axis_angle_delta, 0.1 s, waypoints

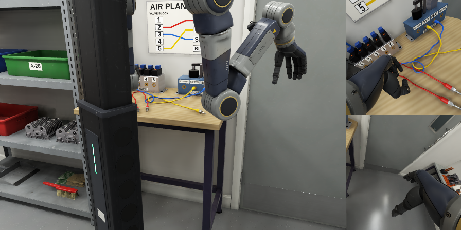R 417 -267 1071, 0 0 -100, 100 0 0, 96, tips 15 -12 123, 21 106 124, 4 106 125, -13 107 122, -28 104 102. L 304 484 948, 1 -27 -96, -94 -33 8, 14, tips 17 -26 106, 17 -68 108, 6 -44 74, -10 -40 66, -22 -39 60. Base. Camera -486 -710 1276, 62 70 -34, 75 -67 -1

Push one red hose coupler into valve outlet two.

right position: 0.0 0.0 0.0; rotation: 0.51 -0.84 -0.19 0.1
left position: -0.6 -0.8 -0.1; rotation: -0.05 -0.11 -0.99 5.1; gripper: 1.5; thumb: 0.0 0.0 0.0; index: 0.0 0.0 0.0; middle: -0.1 0.0 -0.1; ring: 0.0 0.0 0.0; little: 0.0 0.0 0.0
base: 0.0 0.0 0.0
